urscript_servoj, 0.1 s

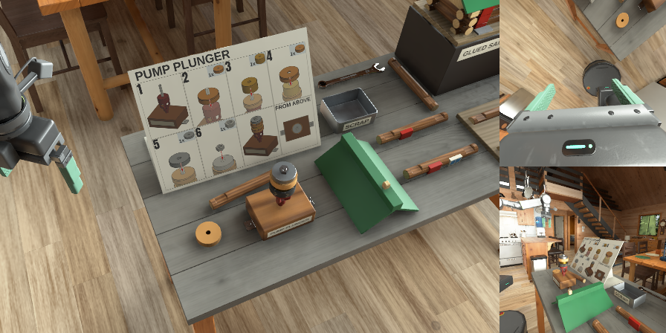R joints -39 20 51 0 109 39, 461 238 359, 0 0 -100, 0 -100 0, 110. Torso joints 355. Base. Camera 135 -182 952, 58 15 -80, 26 -96 1
servoj([-0.6749, 0.3575, 0.8904, -0.0011, 1.8949, 0.6745])
rq_move(0)
set_torso([0.355])
set_base([0.000, 0.000, 0.0000])

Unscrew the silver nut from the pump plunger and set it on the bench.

servoj([-0.6743, 0.3575, 0.8903, -0.0002, 1.8948, 0.6742])
set_base([0.020, -0.058, 0.0706])
